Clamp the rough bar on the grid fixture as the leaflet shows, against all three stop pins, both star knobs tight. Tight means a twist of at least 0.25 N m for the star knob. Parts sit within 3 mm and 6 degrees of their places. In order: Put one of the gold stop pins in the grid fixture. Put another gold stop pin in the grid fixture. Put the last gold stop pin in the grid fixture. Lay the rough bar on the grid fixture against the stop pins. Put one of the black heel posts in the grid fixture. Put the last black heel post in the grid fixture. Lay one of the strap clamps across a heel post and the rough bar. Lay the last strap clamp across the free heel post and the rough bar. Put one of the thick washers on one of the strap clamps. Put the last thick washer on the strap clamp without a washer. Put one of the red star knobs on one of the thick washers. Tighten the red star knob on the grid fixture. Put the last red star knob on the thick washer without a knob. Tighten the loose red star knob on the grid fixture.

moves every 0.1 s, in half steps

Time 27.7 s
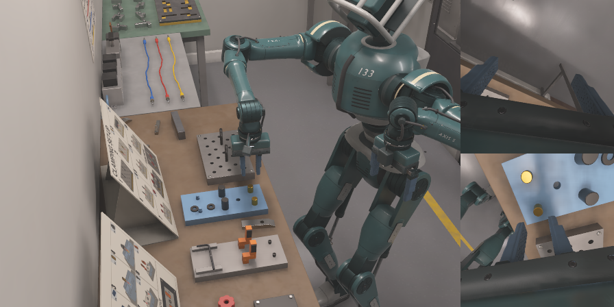C535 R512749582500600499401500490033e502681656 L596716526500600500548500412110e666688508

R498560501
R496540499
R497520499
hold
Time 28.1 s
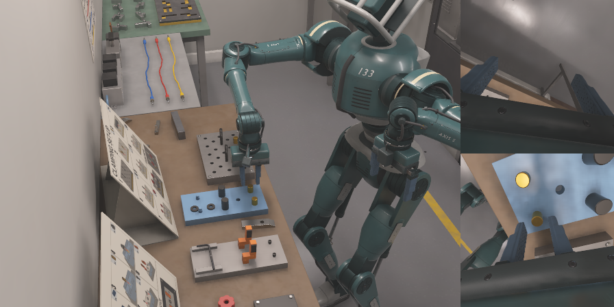C535 R512757582500600499401500490033e502686655 L596716526500600500548500412110e666688508

hold
R500500500
R500512500
R499526498
R501532497
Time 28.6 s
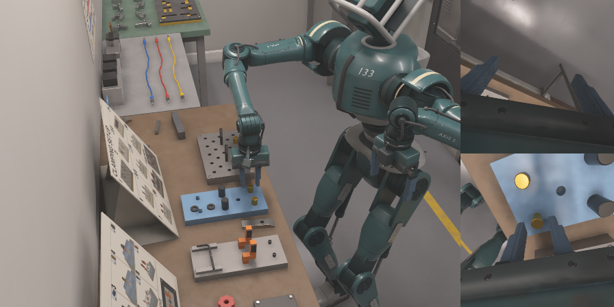C535 R512759582500600499401500490033e502687654 L596716526500600500548500412110e666688508

R502528499
R500516500
R500504500
hold
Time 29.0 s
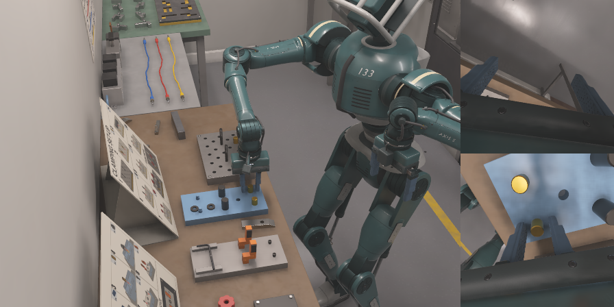C535 R512763582500600499401500490033e502689654 L596716526500600500548500412110e666688508

R500500500500500500475
hold
hold
hold
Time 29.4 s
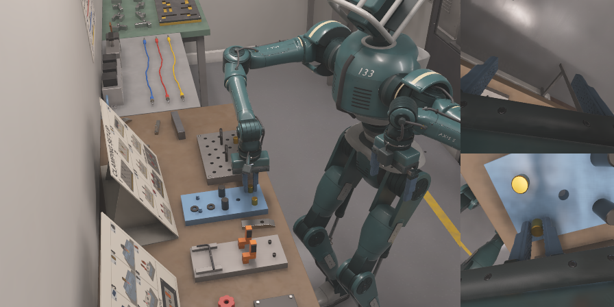C535 R512763582500600499401500490017e502689654 L596716526500600500548500412110e666688508

hold
hold
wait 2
R499478498
R499458498
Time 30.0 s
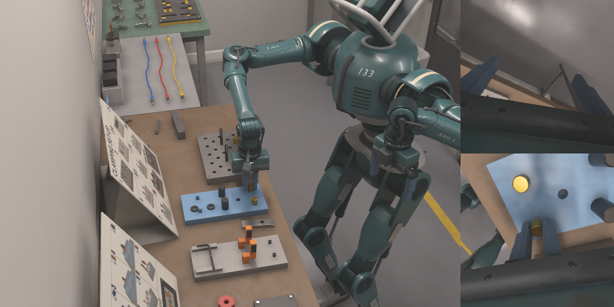C535 R512760581500600499401500490016e502688654 L596716526500600500548500412110e666688508

R498444507
R497444522
R491450549e488464553
R488464578
